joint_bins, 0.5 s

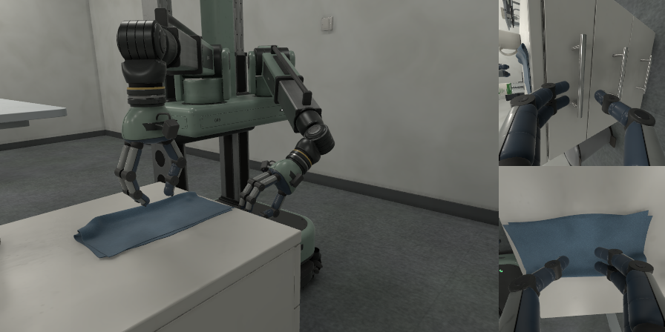R joints 48 92 179 -1 -91 44, 449 -619 659, 0 -1 -100, -4 -100 1, 36, tips 0 -27 146, 12 26 147, -12 26 147. L joints -38 71 195 61 -58 -85, 464 -390 551, -17 -81 -56, 0 57 -82, 35, tips 0 27 146, 12 -26 147, -12 -25 147. Torso joints 377. Camera 968 -924 857, -67 70 -26, 73 69 -2

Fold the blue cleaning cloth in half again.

128 118 128 128 138 129 72 128 128 128 128 128 128 128 128 128 128 128 128 128 128 128 71 128 128 128 128 128 128 128 128 128 128
